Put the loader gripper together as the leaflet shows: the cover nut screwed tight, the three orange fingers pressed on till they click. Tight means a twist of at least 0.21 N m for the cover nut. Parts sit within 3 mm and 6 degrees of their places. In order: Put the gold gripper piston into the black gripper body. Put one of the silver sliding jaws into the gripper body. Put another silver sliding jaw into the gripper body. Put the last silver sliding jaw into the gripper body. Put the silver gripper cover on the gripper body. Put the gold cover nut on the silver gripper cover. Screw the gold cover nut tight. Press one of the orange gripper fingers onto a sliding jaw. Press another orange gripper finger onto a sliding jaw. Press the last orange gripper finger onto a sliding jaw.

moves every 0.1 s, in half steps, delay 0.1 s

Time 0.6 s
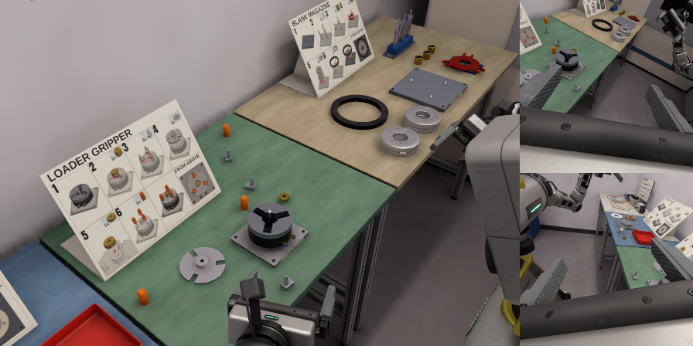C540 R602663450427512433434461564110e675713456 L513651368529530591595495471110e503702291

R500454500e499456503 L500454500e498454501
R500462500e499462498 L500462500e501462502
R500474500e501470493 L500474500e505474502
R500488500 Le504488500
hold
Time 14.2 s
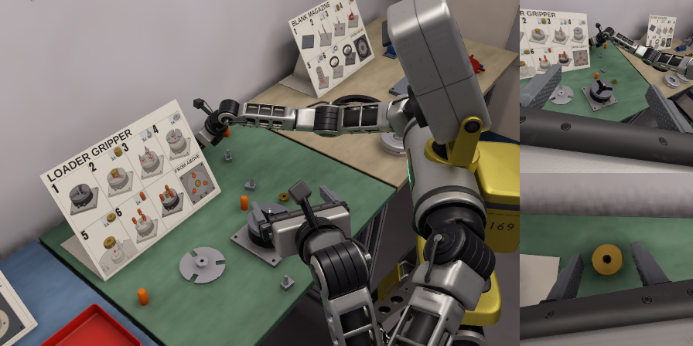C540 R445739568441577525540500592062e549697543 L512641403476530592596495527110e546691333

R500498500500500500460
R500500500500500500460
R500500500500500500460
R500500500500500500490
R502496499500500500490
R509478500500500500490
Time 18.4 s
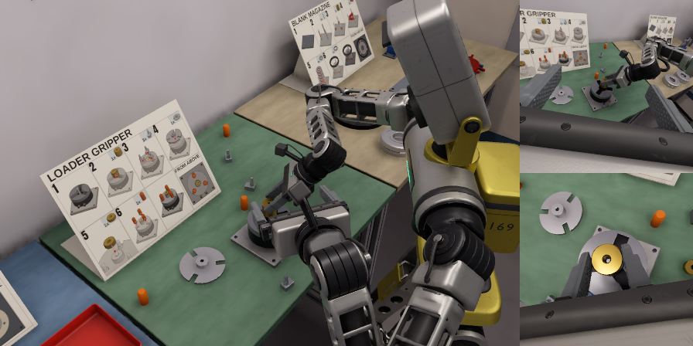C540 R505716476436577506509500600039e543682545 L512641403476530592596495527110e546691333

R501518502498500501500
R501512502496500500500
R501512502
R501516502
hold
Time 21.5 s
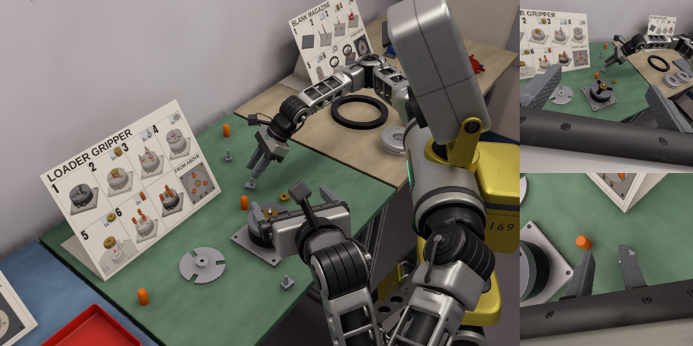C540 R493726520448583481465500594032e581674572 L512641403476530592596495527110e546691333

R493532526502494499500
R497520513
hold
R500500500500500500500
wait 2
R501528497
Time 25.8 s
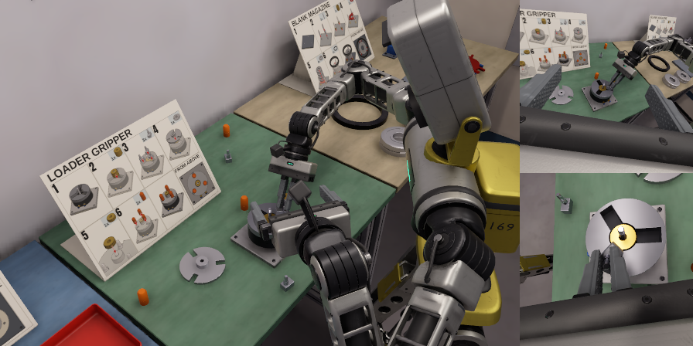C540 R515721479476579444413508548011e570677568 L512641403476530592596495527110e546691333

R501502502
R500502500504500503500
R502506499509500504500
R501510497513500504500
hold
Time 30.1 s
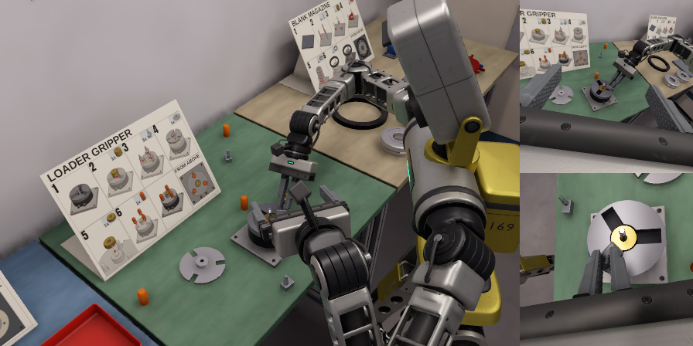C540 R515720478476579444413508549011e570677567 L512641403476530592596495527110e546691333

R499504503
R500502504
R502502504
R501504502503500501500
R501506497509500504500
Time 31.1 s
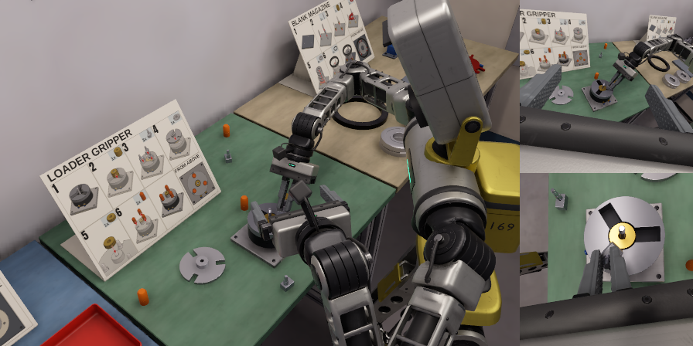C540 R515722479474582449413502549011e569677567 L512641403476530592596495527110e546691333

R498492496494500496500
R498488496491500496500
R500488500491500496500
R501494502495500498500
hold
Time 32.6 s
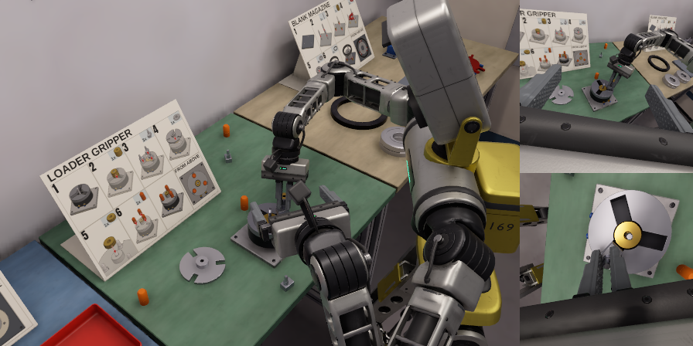C540 R515720478497595468403506525011e554672558 L512641403476530592596495527110e546691333

hold
R500504500502500499500
R502508499
R502508499
R500506500
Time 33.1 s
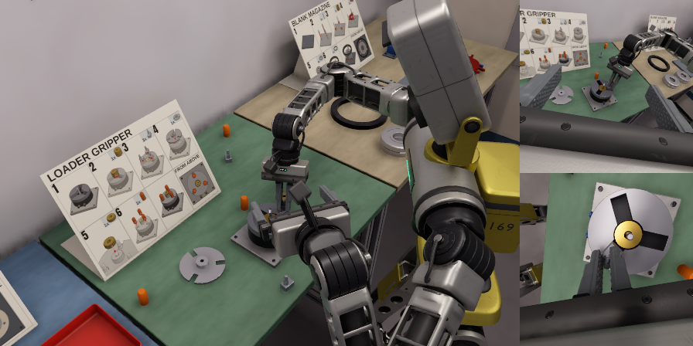C540 R515722478498595469403506525011e553672558 L512641403476530592596495527110e546691333

R499502503
R500502504502500499500
hold
R500504500505500502500
R500506500509500504500
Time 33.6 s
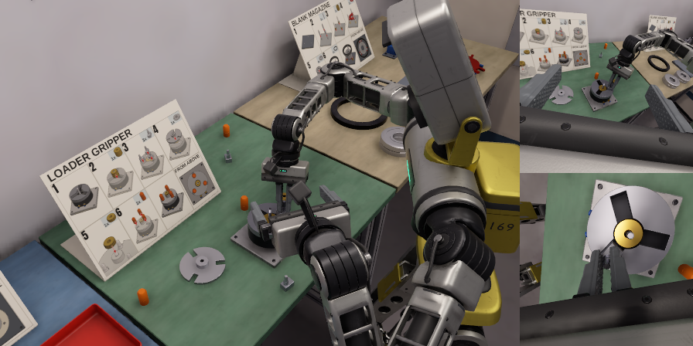C540 R515722479498595470403506525011e553673558 L512641403476530592596495527110e546691333

R501508497512500505500
R499504498508500503500
hold
R500500500
hold
R500502500501500502500
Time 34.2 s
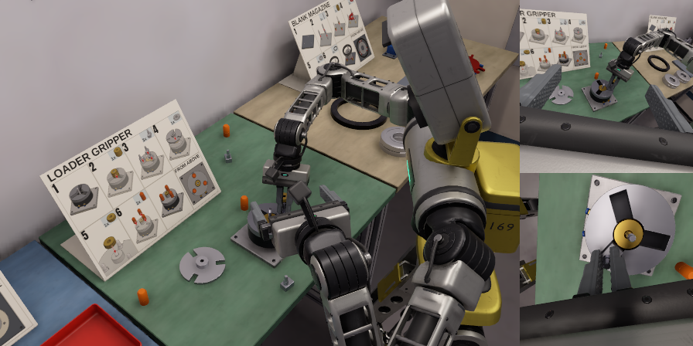C540 R515724478496597476403502525011e551672556 L512641403476530592596495527110e546691333

R502506499503500501500
R502512499505500502500
R499512498
R499508498500500500511
R500502500500500500500
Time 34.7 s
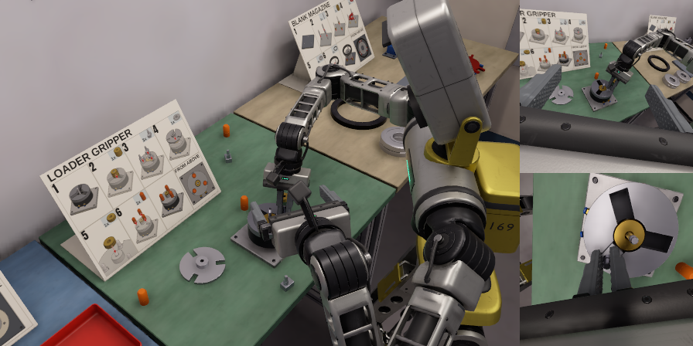C540 R515726478494597478403500525013e550673555 L512641403476530592596495527110e546691333

hold
hold
R502498499
R502480499
R501458497
R499446485494498501500
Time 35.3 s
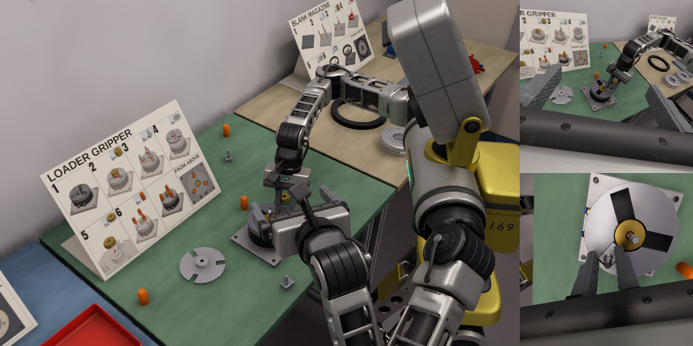C540 R516724478494597478403500525022e550672555 L512641403476530592596495527110e546691333

R500448464487498502500
R500472437484498504500
R500498412480496505500e469508466
R500516403479496504500
R501524405481496503510
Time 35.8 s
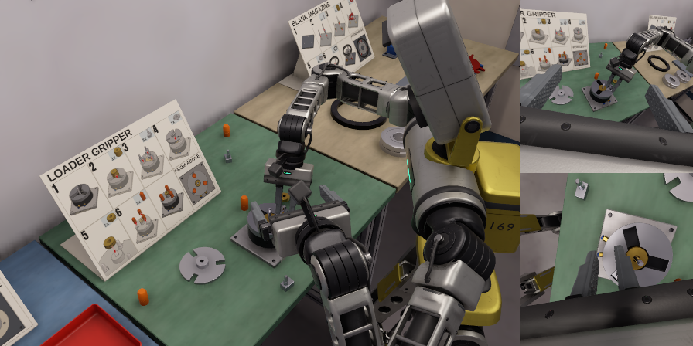C540 R515715465492594467403500523022e545670550 L512641403476530592596495527110e546691333

R502534407481496503500
R500538412482496505500
R501542426482498505500
R501544439484498504500
R501542457489498501500
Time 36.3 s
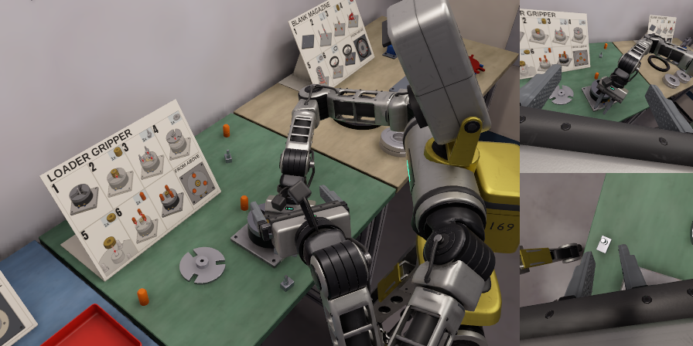C540 R515724440491587451402500519032e538680537 L512641403476530592596495527110e546691333

R500534473494498501500
R499520489
hold
hold
hold
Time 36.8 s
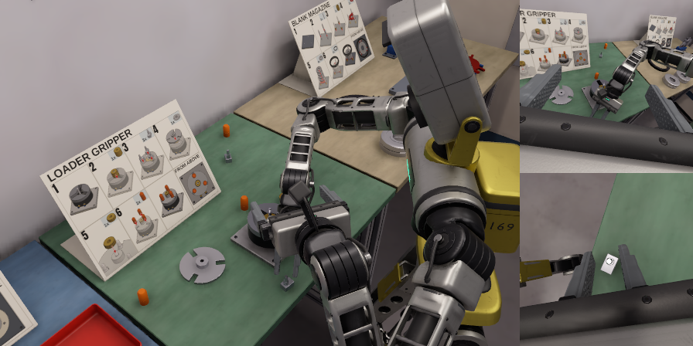C540 R515731434490584447402500518032e537686533 L512641403476530592596495527110e546691333

R501528502
R501552502
R500544500
R500524500
R500510500
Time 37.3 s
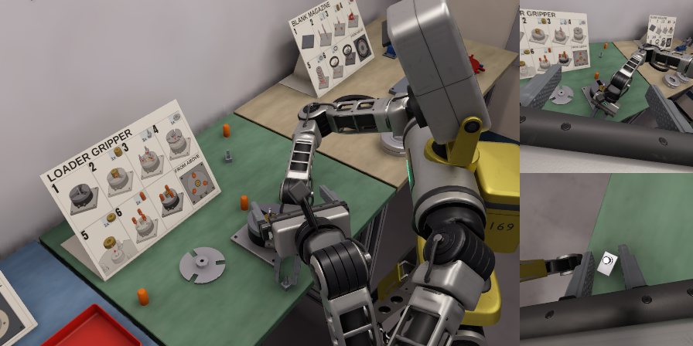C540 R515739434490584447402500518032e539690533 L512641403476530592596495527110e546691333

hold
hold
R500500500500502500468
hold
R500500500500500500500
hold
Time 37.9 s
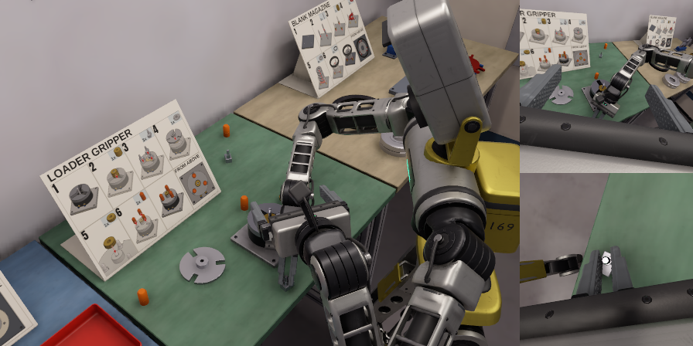C540 R515740434490584447402500519011e539691533 L512641403476530592596495527110e546691333

R498496501
R489480501500504500500
R480462501498508501500
R471460506498520501500
R463464512497532499500
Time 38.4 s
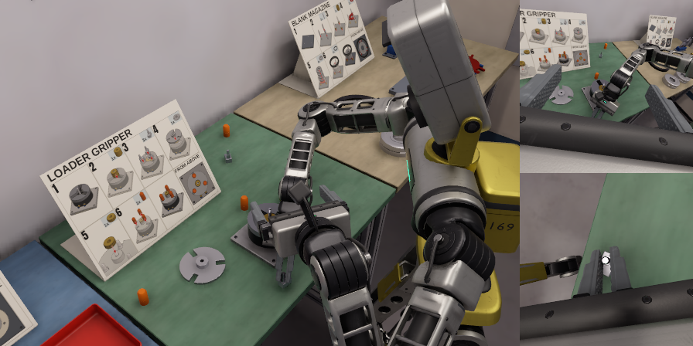C540 R513736434488584447402500522011e538689533 L512641403476530592596495527110e546691333

R462466517496536500500
R464468523496536502500e502486513
R465468529496536502500e504484516
R466468535496536500500e506484521
R470470538496536500500e508490521
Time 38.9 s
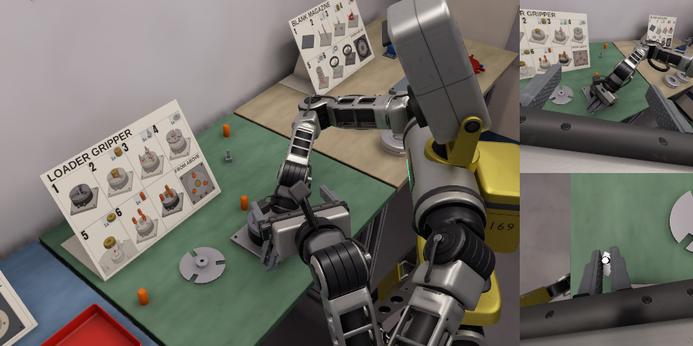C540 R503727440471582451415501552011e539685536 L512641403476530592596495527110e546691333

R472472541497536499500
R475476544497536499500
R474476547496536502500
R478478549498536501500
R481480552497536499500
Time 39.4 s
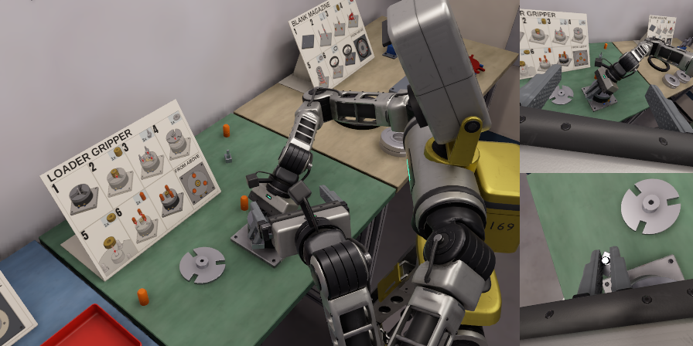C540 R496719452455580461437503578011e542683542 L512641403476530592596495527110e546691333

R486484552497534499500
R488488551497536499500
R492492551497536499500
R497494551497536499500
R500498549497536499500
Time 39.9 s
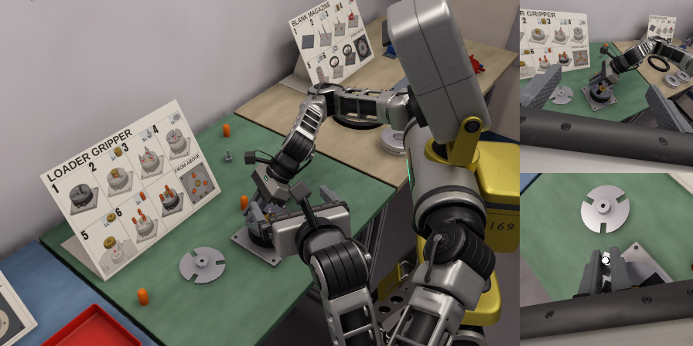C540 R492715466445580476467506594011e545682547 L512641403476530592596495527110e546691333

R504502547497536499500
R509508545497536499500e510500511
R515512542499534498500
R518516536500522500500
R519520529500512500500
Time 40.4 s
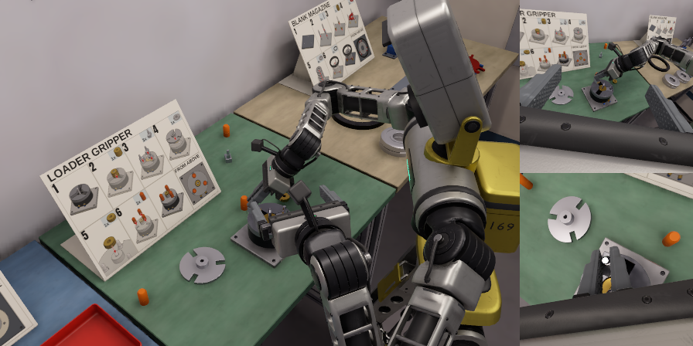C540 R494717479440580494501508600011e549683550 L512641403476530592596495527110e546691333

R514514518
hold
R502500499
hold
hold
R499504498
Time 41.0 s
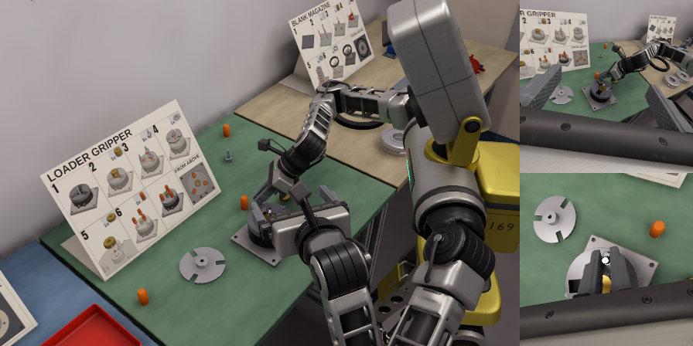C540 R497719483440580497507508599011e552684553 L512641403476530592596495527110e546691333

R499508498
R500510500
hold
R501502502
R500502504
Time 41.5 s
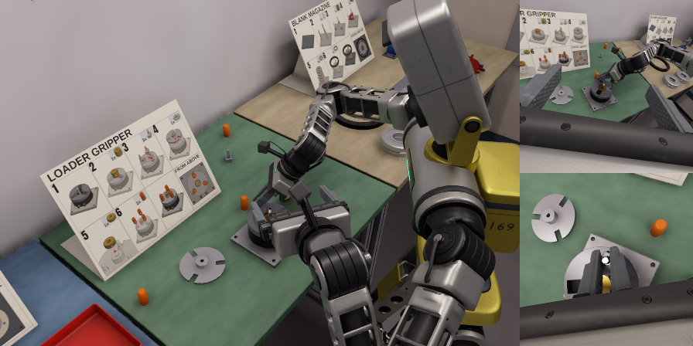C540 R497721483440580497506508599011e552685553 L512641403476530592596495527110e546691333

R500502504501500497500
R500504500503500496500
R499506498508500494500
R499508498512500492500
hold
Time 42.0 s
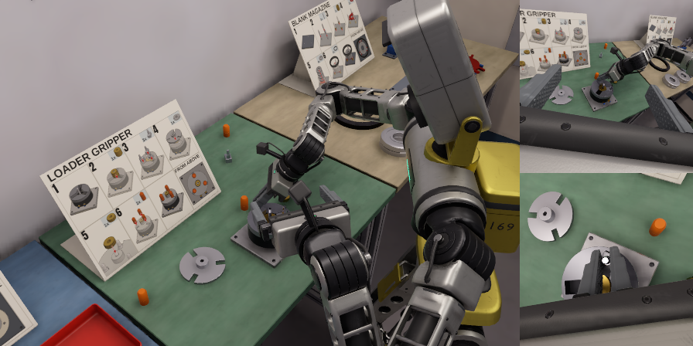C540 R497722483443582499507506600011e551685552 L512641403476530592596495527110e546691333

hold
R500498500500500500500
hold
R500500500
R500506500504500498500
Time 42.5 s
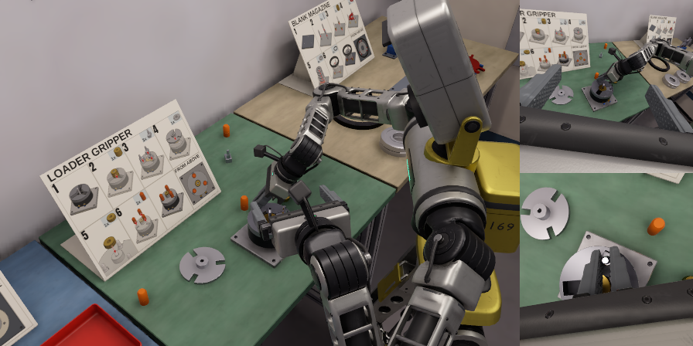C540 R497723483445583502507502600011e549685550 L512641403476530592596495527110e546691333

R500512500505500497500
R500512500
R500508500500500500511
R500504500
R500498500
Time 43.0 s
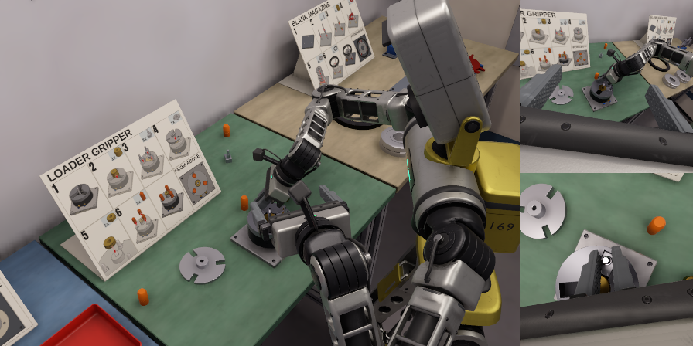C540 R497725483445584504507500600022e549686549 L512641403476530592596495527110e546691333

R500478500
R499454503500498500500
R493440517500496500500
R486440539500492500500
R479458565501488502500
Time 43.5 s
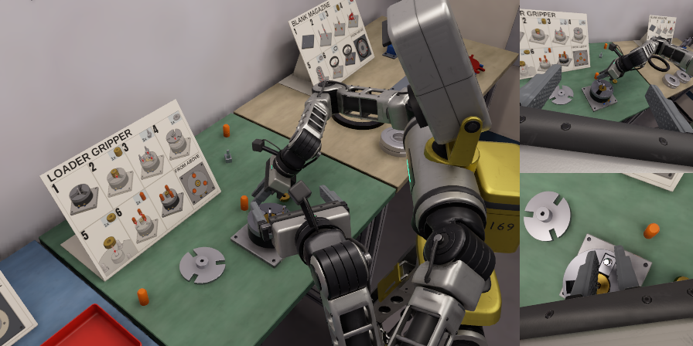C540 R496717485445584503505500600022e548682551 L512641403476530592596495527110e546691333

R471480584499488503500
R468496592499488503500
R469504594501488502510e568482551
R469508594501490502500
R469512594499492503500
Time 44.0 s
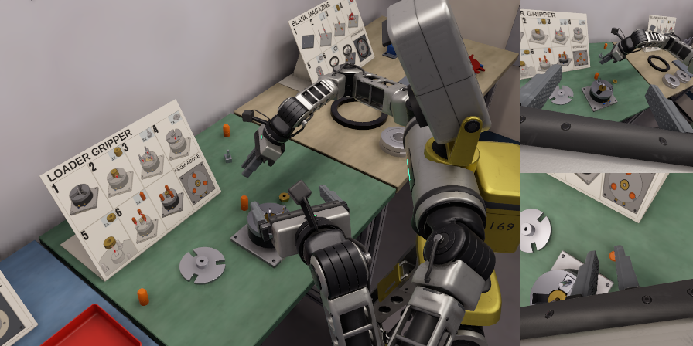C540 R489711507444583497494500600029e564676565 L512641403476530592596495527110e546691333

R468516592499490503500
R468520592501490502500
R470524591502490504500
R471528589499490503500
R471532589499490503500
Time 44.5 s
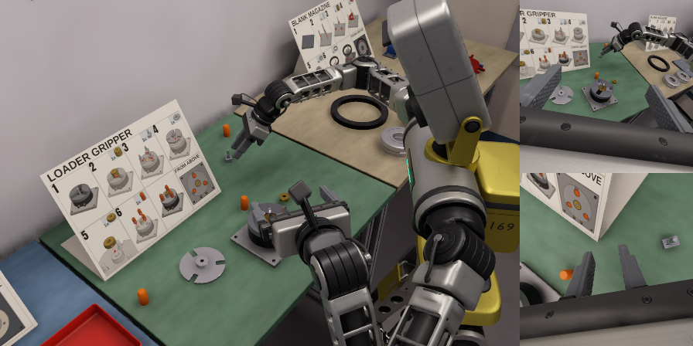C540 R481716533443582491485500599032e576675570 L512641403476530592596495527110e546691333

R472536586501490502500
R475540575502490504500
R480542562500490504500
R485538546
R489532530
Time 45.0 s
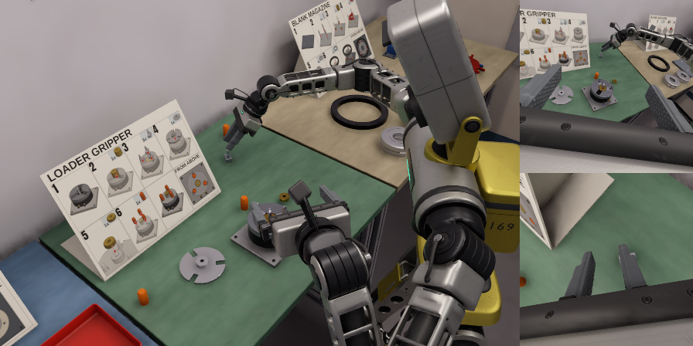C540 R474727554442580485475500597032e578677570 L512641403476530592596495527110e546691333

R494520514
hold
hold
hold
R502526499
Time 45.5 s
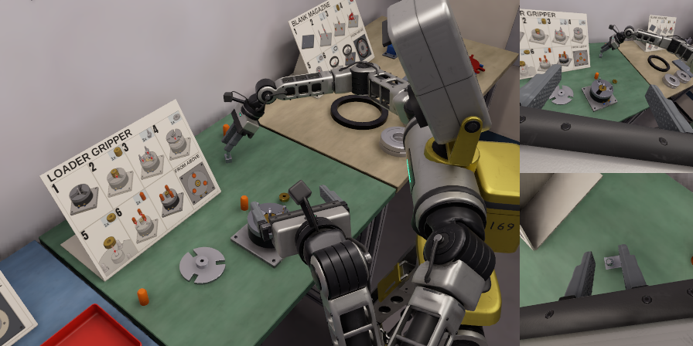C540 R473731559442580485475500597032e577679569 L512641403476530592596495527110e546691333

R502552499
R499546498
R500524500
R502510499
hold
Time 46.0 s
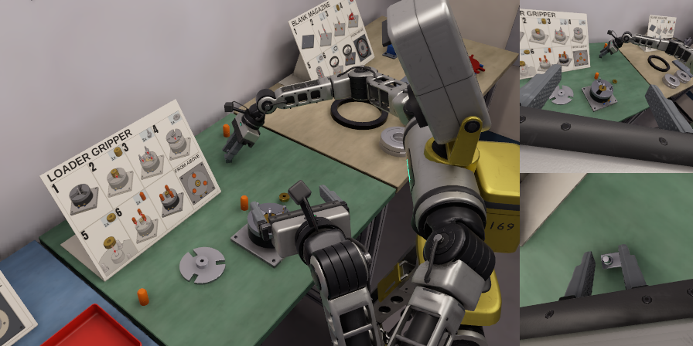C540 R473740558442580485475500597032e576682569 L512641403476530592596495527110e546691333

hold
R500500500500498500468
hold
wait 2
R499496498
R501476493501502497500
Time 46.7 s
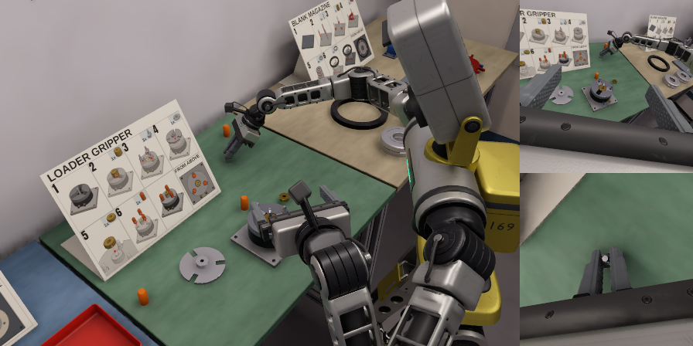C540 R473740558442580484474500597011e576682568 L512641403476530592596495527110e546691333

R501454484501504497500
R504442460502508499500e499470507
R504440433501512497500e497476504
R504444415500512496500e485486496
R504454406498512496500
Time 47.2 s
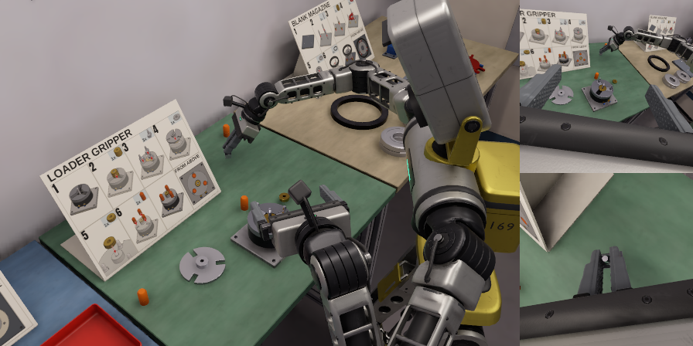C540 R474728550443581489480499598011e576677570 L512641403476530592596495527110e546691333

R505460403499512498500
R506466401501510497500
R506472401501510497500
R509476399499510498500
R513478397499510498500
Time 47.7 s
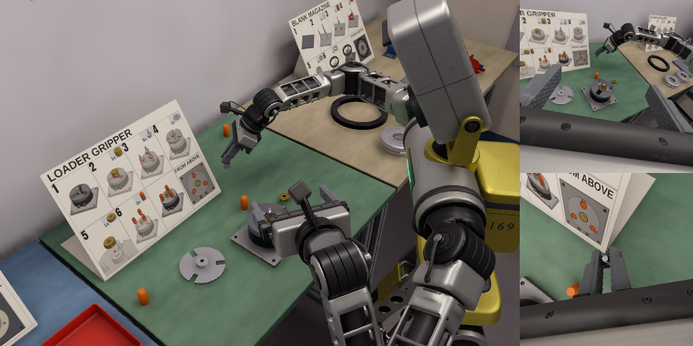C540 R475718523444583495490500600010e565677565 L512641403476530592596495527110e546691333

R515482396498510496500e440498456
R517488397500510496500
R523488399501510497500
R531494401499510498500
R538498402498510496500
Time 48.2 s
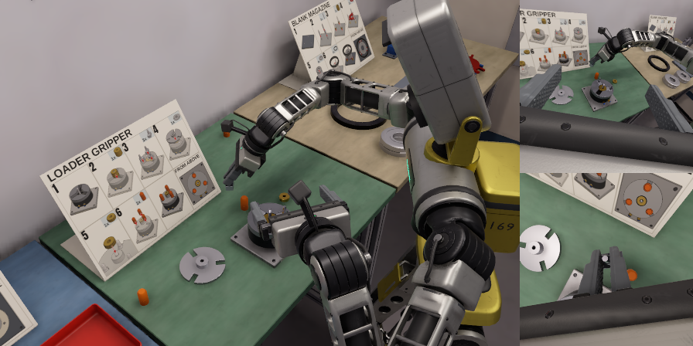C540 R479713492446584501501500600010e546678550 L512641403476530592596495527110e546691333

R548506409500510496500
R557512417500512496500
R567520433498510496500
R570522451499508498500
R561522474e493510481
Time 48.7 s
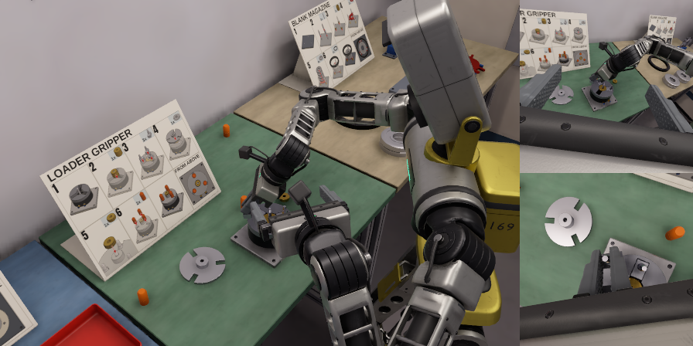C540 R492716470449586505510500599010e538681537 L512641403476530592596495527110e546691333

R546518490e497498495
R525510496e499494503
R509504500
hold
hold
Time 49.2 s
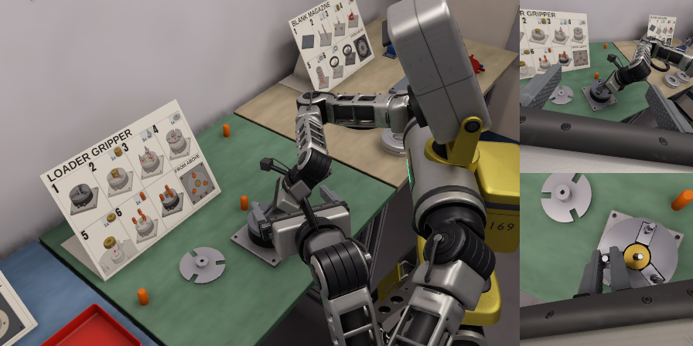C540 R503719467449586506512500599010e537682535 L512641403476530592596495527110e546691333

R500504500500502500500
R499508498
R499508498
R500506500
R500504500
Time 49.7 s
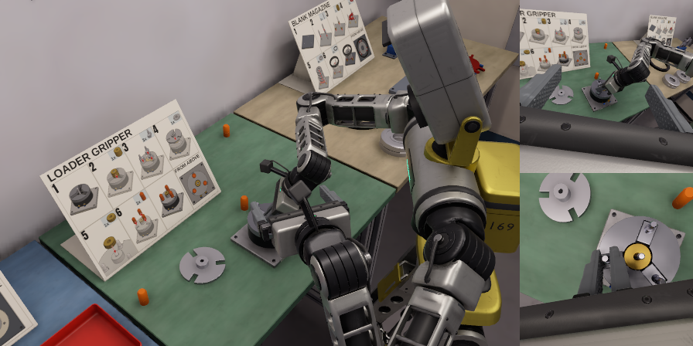C540 R502721466449586506513500599010e537683534 L512641403476530592596495527110e546691333

R497502499
R497502499501500502500
R499502498500500504500
R502506499501500511500e500498500
R503508501502500513500
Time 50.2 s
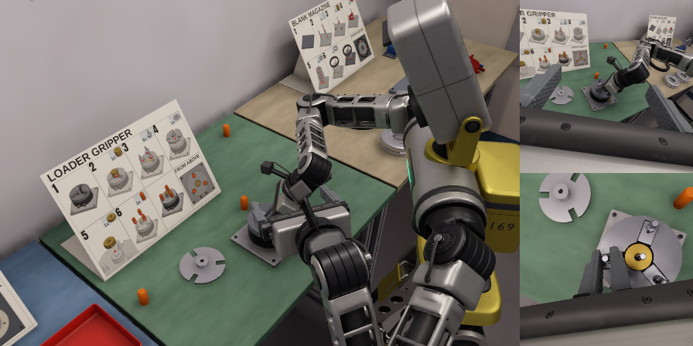C540 R502722466446584507513500599010e537683534 L512641403476530592596495527110e546691333

R502504499502500508500e497494499
hold
hold
hold
R500506500499500503500
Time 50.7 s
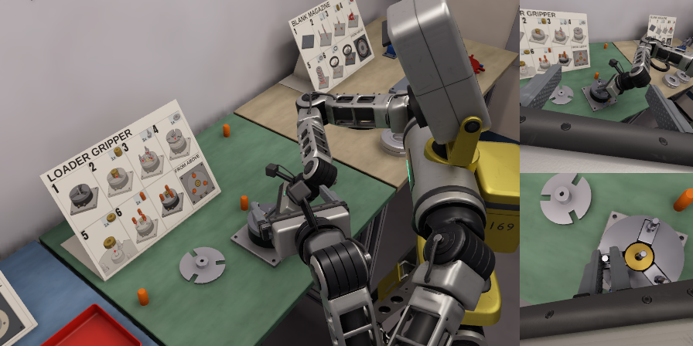C540 R503723466443582508513500599010e536682534 L512641403476530592596495527110e546691333

R503512501501500506500
R503512501
R500508500501500502511
hold
hold
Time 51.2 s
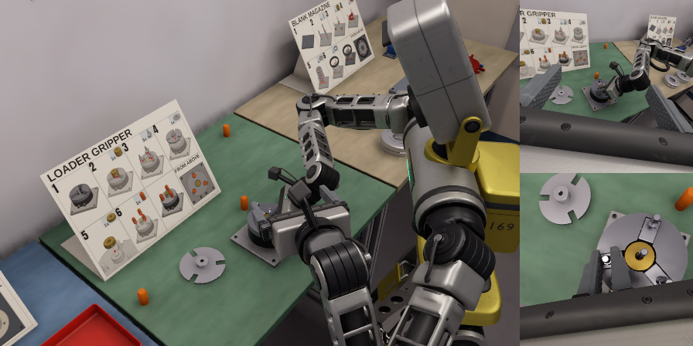C540 R503725466441580508513500599021e537683534 L512641403476530592596495527110e546691333

hold
R500496500
R500478500e493474499
R500456500e487450502
R494442496500494500500e490448503
R485438492500486500500
